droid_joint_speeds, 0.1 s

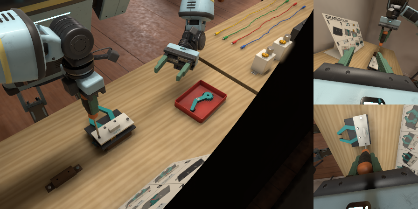R joints 136 12 -100 109 -74 79 -6, 387 9 205, 0 0 -100, 99 16 0, 29. L joints -7 115 -17 123 -127 -58 15, 394 271 199, 42 -91 0, -91 -42 0, 66. Torso joints 406. Base. Camera 838 -115 688, -53 42 -74, 60 80 2

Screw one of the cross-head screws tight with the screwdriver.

[0.18, -0.04, -0.17, 0.01, 0.13, -0.18, 1.89, 1.00, 0.00, 0.00, -0.01, 0.00, 0.00, 0.00, 0.00, 0.40, 0.000, 0.000, 0.000, 0.00]
